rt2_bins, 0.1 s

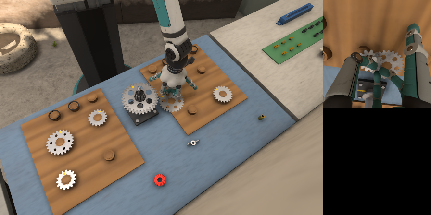R 512 256 35, -1 1 -100, 86 -51 -2, 10, tips 0 -12 133, 100 -32 140, 7 10 132, -8 12 133, -97 -32 142. Base. Camera 942 21 770, -43 20 -88, 33 94 5

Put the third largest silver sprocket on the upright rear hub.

0 122 128 127 129 130 128 255 128 128 128 128 128 128 128 128 128 128 128 128 128 128 128 128 128 128
